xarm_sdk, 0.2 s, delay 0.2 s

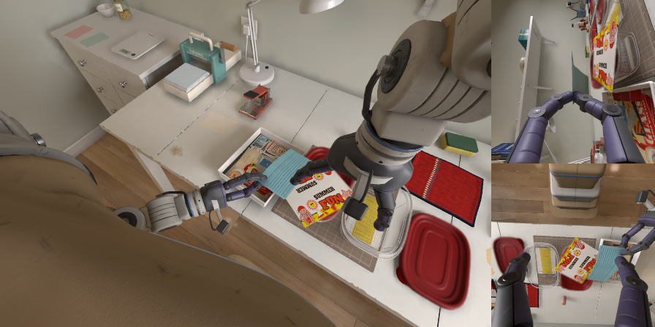R 284 -3 1051, 0 0 -100, 0 100 0, 126, tips 0 -74 146, 0 74 147. L 314 150 923, 82 -58 -1, -1 0 -100, 0, tips 0 5 145, 0 -5 146. Camera 77 41 1388, 46 30 -83, 55 -84 0
right.set_servo_cartesian([284.1, -3.4, 1050.5, -179.9, -0.1, 180.0])
right.set_gripper_position(850)
right.move_thumb(0.0, -74.4, 146.1)
right.move_index(0.0, 73.6, 146.7)
left.set_servo_cartesian([314.4, 149.6, 923.2, -90.8, -0.3, -125.3])
left.set_gripper_position(0)
left.move_thumb(0.0, 5.3, 144.8)
left.move_index(0.0, -4.8, 146.0)

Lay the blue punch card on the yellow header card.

right.set_servo_cartesian([284.0, -3.4, 1050.6, -179.9, -0.1, 180.0])
left.set_servo_cartesian([327.0, 87.9, 911.9, -91.4, -0.3, -131.8])
left.set_gripper_position(1)
left.move_thumb(0.0, -13.5, 133.7)
left.move_index(0.0, 26.7, 124.5)
